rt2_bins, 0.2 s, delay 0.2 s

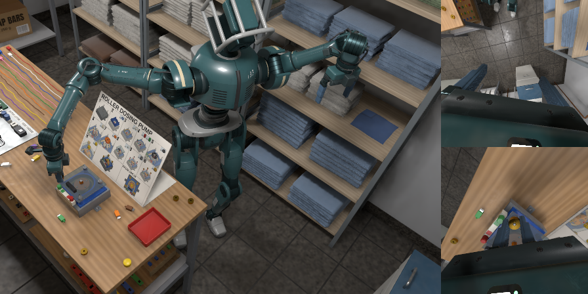R 118 -695 974, 0 0 -100, -98 22 0, 22. L 397 232 1390, 0 0 -100, 0 100 0, 110. Base. Camera 1167 -654 2206, -59 36 -72, 40 91 12

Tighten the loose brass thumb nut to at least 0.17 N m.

0 128 128 128 128 128 68 224 128 128 128 128 128 128 0 128 128 128
